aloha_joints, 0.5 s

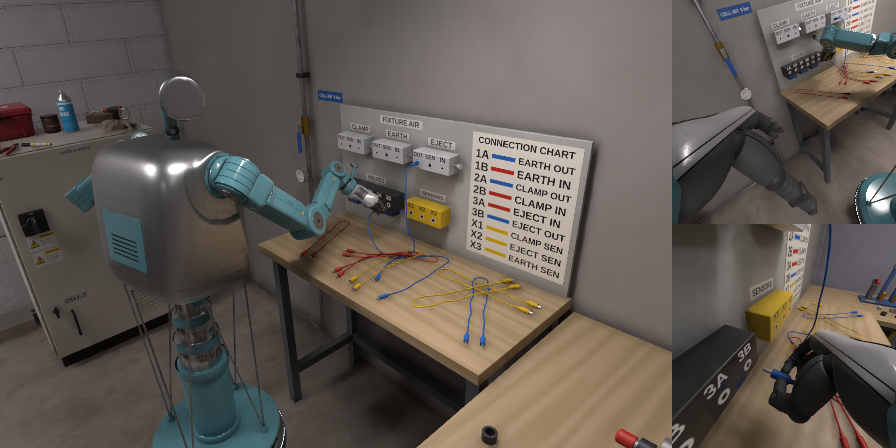R joints 48 8 -21 74 -26 -100 124, 636 -314 121, 57 -9 -82, -25 -96 -7, 2, tips 18 34 106, 19 57 108, 7 45 63. L joints -20 54 49 128 101 -86 1, 307 350 230, -17 -38 -91, -91 42 0, 96, tips 15 12 123, 21 -106 124, 4 -106 125. Torso joints 317. Base. Camera -716 -1128 790, 73 55 -41, 58 -81 -6
[-0.354, 0.946, 0.848, 2.236, 1.758, -1.510, 0.023, 1.00, 0.015, 0.012, 0.123, 0.021, -0.106, 0.124, 0.004, -0.106, 0.125, 0.840, 0.134, -0.368, 1.285, -0.448, -1.745, 2.165, 0.02, 0.018, 0.034, 0.106, 0.019, 0.057, 0.108, 0.007, 0.045, 0.063, 0.317, 0.000, 0.000, 0.000]

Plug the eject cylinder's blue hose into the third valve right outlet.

[-0.354, 0.945, 0.848, 2.236, 1.759, -1.510, 0.022, 1.00, 0.015, 0.012, 0.123, 0.021, -0.106, 0.124, 0.004, -0.106, 0.125, 0.901, 0.127, -0.360, 1.180, -0.422, -1.704, 2.127, 0.00, 0.019, 0.037, 0.105, 0.019, 0.052, 0.105, 0.007, 0.045, 0.063, 0.317, 0.000, 0.000, 0.000]
